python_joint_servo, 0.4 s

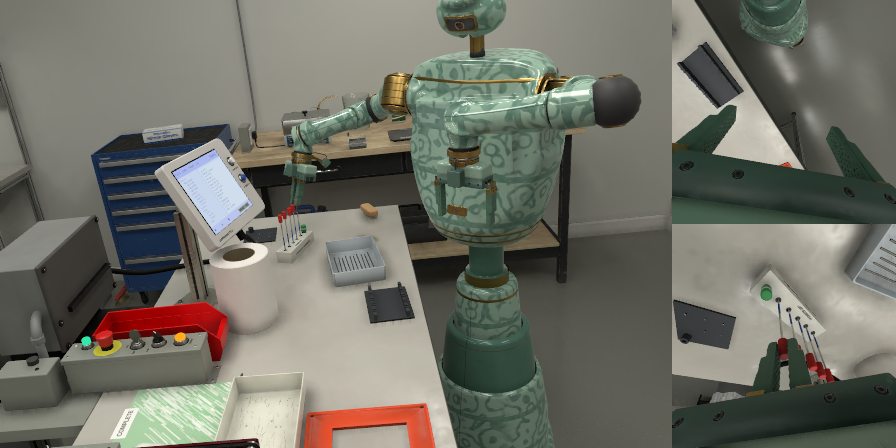R joints 115 134 -121 123 91 -80 25, 207 -551 156, 33 -5 -94, 15 99 0, 11. L joints 106 39 -103 130 -113 96 -121, 321 134 273, 0 0 -100, 0 100 0, 110. Torso joints 487. Base. Camera 1387 790 769, -66 -66 -37, -67 73 -11
right.servo_j([2.008, 2.342, -2.117, 2.150, 1.586, -1.392, 0.442])
right.gripper.move(0.011)
left.servo_j([1.855, 0.688, -1.794, 2.263, -1.967, 1.677, -2.104])
left.gripper.move(0.110)
torso.move(0.487)
base.move(0.000, 0.000, 0.000)

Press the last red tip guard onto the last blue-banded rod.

right.servo_j([1.995, 2.331, -2.151, 2.130, 1.552, -1.333, 0.423])
right.gripper.move(0.000)
left.servo_j([1.855, 0.686, -1.793, 2.262, -1.966, 1.678, -2.104])
